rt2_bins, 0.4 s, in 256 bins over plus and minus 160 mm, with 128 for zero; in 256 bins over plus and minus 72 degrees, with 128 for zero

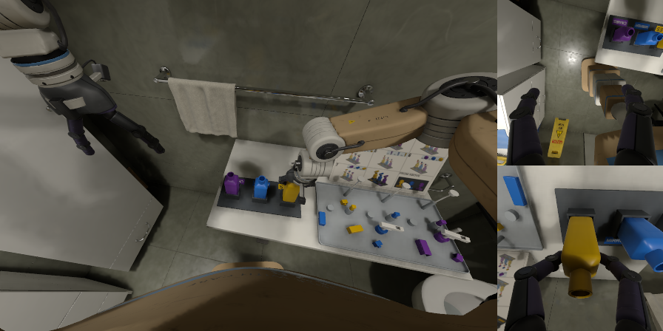R 408 -183 148, 32 -6 -95, 20 98 0, 45, tips 0 -30 146, 0 31 146. L 343 257 426, 0 0 -100, 0 -100 0, 126, tips 0 75 146, 0 -74 147. Base. Camera 91 -2 685, 61 -2 -79, -3 -100 0

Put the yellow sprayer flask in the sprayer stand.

0 129 128 101 128 128 128 194 128 128 128 128 128 128 128 128 128 128 128 128 0 128 128 128 128 128 128 128 128 128
